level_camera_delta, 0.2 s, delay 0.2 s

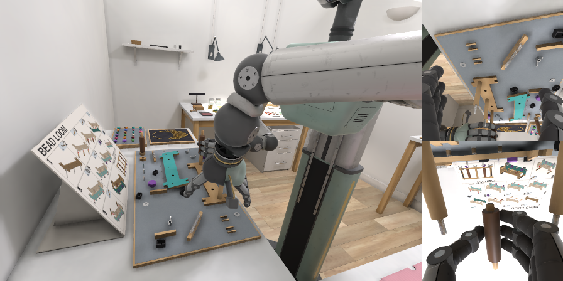R -6 322 747, -96 0 -30, 30 2 -95, 17, tips 0 -18 145, 23 16 146, 0 16 146, -23 16 147. L 43 308 421, -4 91 41, -100 0 -8, 126, tips 0 76 145, 23 -74 147, 0 -74 147, -23 -74 147. Camera 456, 3 37 93, 100 -9 0

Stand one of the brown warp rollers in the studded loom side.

R510533503500500500485t500507498i500496499m500496499r500497499 L500500500
